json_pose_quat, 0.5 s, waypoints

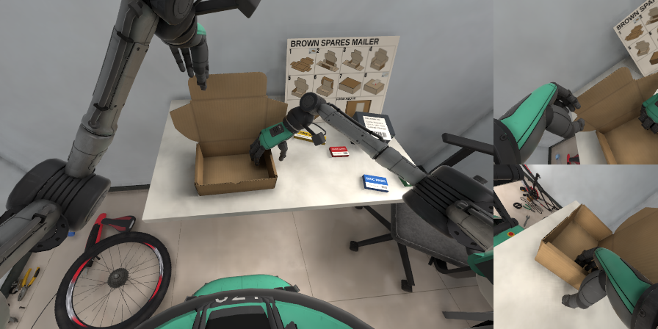R 502 -120 36, 0 0 -100, -9 100 0, 69, tips 15 5 125, 21 88 126, 4 89 125, -12 89 122, -27 89 109. L 525 53 314, 14 0 -99, -99 -3 -14, 22, tips 15 -28 124, 21 -65 125, 4 -67 125, -12 -68 122, -27 -69 109. Base. Head -5 48. Camera 120 -7 535, 59 -6 -80, -9 -100 1
{"right": {"position": [0.502, -0.120, 0.036], "rotation": [0.001, 0.046, -0.999, 0.001], "gripper": 0.069, "thumb": [0.015, 0.005, 0.125], "index": [0.021, 0.088, 0.126], "middle": [0.004, 0.089, 0.125], "ring": [-0.012, 0.089, 0.122], "little": [-0.027, 0.089, 0.109]}, "left": {"position": [0.525, 0.053, 0.314], "rotation": [0.048, -0.717, 0.694, -0.049], "gripper": 0.022, "thumb": [0.015, -0.028, 0.124], "index": [0.021, -0.065, 0.125], "middle": [0.004, -0.067, 0.125], "ring": [-0.012, -0.068, 0.122], "little": [-0.027, -0.069, 0.109]}, "base": [0.000, 0.000, 0.000], "head": [-0.087, 0.836]}

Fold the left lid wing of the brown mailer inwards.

{"right": {"position": [0.497, -0.109, 0.096], "rotation": [0.001, 0.042, -0.999, -0.003], "gripper": 0.070, "thumb": [0.015, 0.004, 0.125], "index": [0.021, 0.089, 0.126], "ring": [-0.012, 0.090, 0.122], "little": [-0.028, 0.091, 0.108]}, "left": {"position": [0.524, 0.052, 0.313], "gripper": 0.025, "thumb": [0.015, -0.027, 0.125], "index": [0.021, -0.067, 0.125]}}
